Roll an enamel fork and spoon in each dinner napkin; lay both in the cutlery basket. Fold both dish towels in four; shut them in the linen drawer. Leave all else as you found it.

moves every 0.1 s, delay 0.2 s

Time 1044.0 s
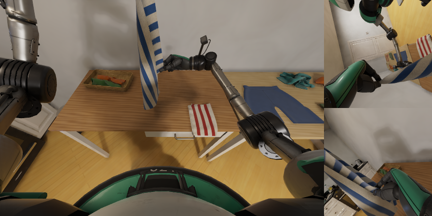C553 R502577368416526453451500587000t515539626i516553626m506544565r490541558l479541552e580580290 L489507359560550562428500570000t510457624i518451625m506455563r490457556l478458551e422545302 E500552

hold
Rr500501499
Rr500501499
R504497502502497497500 L505502495499499501500
R511494506506494492500r500501499 L511504488498498502500
R515491509508493489500 L515506483497498503500
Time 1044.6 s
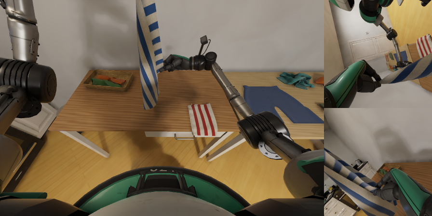C553 R502577367416526453451500587000t515539626i516553626m506545563r490542556l478542551e580580290 L489507359560550562428500569000t510457624i518451625m506455563r490457556l478458551e422545302 E500552

R517491508509492488500 L515507481497498503500
R517491507509492488500 L515507480497498502500
R517491507509492488500 L514506480497497502500
R516491508509492488500 L515506480497497503500
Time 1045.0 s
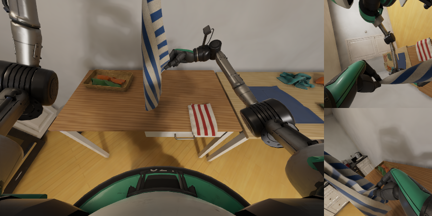C553 R508575371426544448442498581000t514540626i516553626m506545563r490543556l478542551e580572296 L495510352556555562426500567000t510457624i518451625m506455563r490457556l478458551e422547302 E500552

R516491508509492488500 L515506481497498503500
R515490508509492488500 L515506482497498502500
R515490508509492488500 L515506483497498502500
R513488508510491489500 L515506485497498502500
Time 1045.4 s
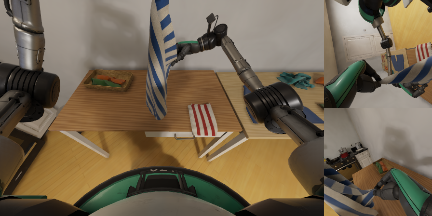C553 R516572374441561448433499574000t514540626i516553626m506545563r490543556l478542551e579561301 L501513344552559562423500564000t510457624i518451625m506455563r490457556l478458551e423548301 E500552

R510487508512491490500 L514506487497499502500
R507486508514491491500 L514506489497499502500
R506486508514491492500 L514506490497498502500
R505485508514491492500 L515507490497498502500
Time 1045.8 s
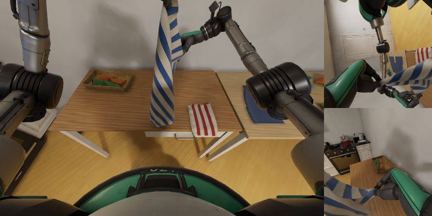C553 R521568378457577452424498565000t514540626i516553626m506545563r490543556l478542551e575550306 L507515339548563561422500562000t510457624i518451625m506455563r490457556l478458551e424549302 E500552

R505484508514491492500 L515506490497498502500
R506484508514491492500 L515506491497498502500
R507484507513491491500 L514506491497498502500
R507485508513491491500 L514507491497498502500
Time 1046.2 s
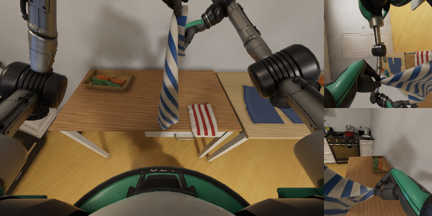C553 R524562382472589464416495554000t514540626i516553626m506545563r490543556l478542551e572541308 L513518335544567559420501559000t510457624i518451625m506455563r490457556l478458551e426549303 E500552

R507485509514491492500 L514507490498498502500
R506485508514491492500 L514506490498498502500
R506485507514492492500 L514505491497498502500
R505485506514492492500 L514505491497498502500
